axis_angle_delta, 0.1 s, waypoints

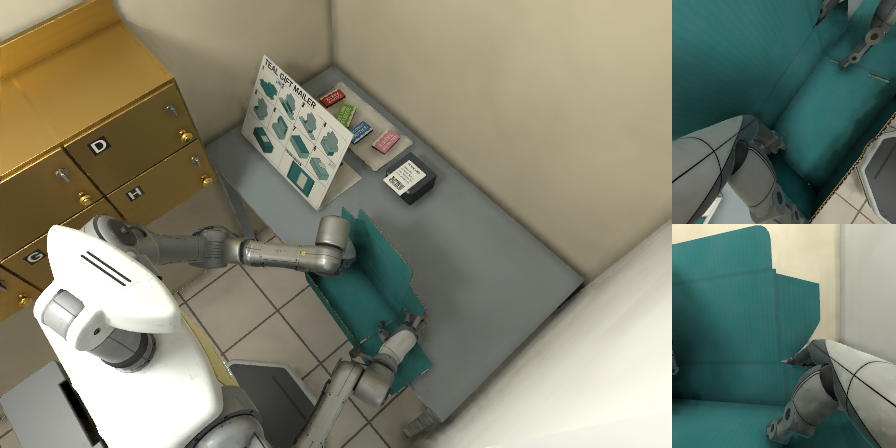R 541 -118 836, 43 61 -67, 90 -24 36, 89, tips 12 12 136, 23 111 135, 6 124 134, -13 131 125. L 488 104 872, -46 30 -84, -81 25 53, 90, tips 10 2 134, 25 -103 137, 7 -105 135, -7 -108 131. Base. Camera 184 -332 2146, 29 37 -89, 76 -64 -2

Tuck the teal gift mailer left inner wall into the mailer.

right position: -0.2 -0.3 -1.4; rotation: -0.92 -0.24 0.31 2.7; gripper: 10.3; thumb: -0.4 -2.9 -0.5; index: 0.1 0.2 -0.1; middle: 0.0 -0.1 0.0; ring: 0.0 0.1 0.0
left position: 0.5 0.4 0.3; rotation: 0.88 0.42 0.21 1.3; gripper: 8.5; thumb: 0.0 -0.8 0.1; index: 0.0 -0.5 -0.1; middle: -0.1 0.2 0.1; ring: -0.4 0.5 0.1
base: 0.1 0.0 0.0
